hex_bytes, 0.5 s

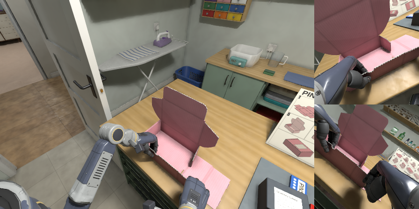R 110 575 210, 9 92 38, 47 -37 80, 0, tips 21 44 81, 17 48 125, 6 44 74, -10 40 66, -23 39 60. L -18 588 357, 22 96 -16, -69 4 -72, 0, tips 16 -41 124, 17 -53 124, 3 -53 124, -12 -54 121, -28 -52 109. Base. Head 14 40. Camera 1488, 0 65 76, 100 0 0

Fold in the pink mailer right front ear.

7C397D88C87189479BFFF800800800800800800800800800800800800800800800800800800800800800FFF800800800800800800800800800800800800800800800800800800800800
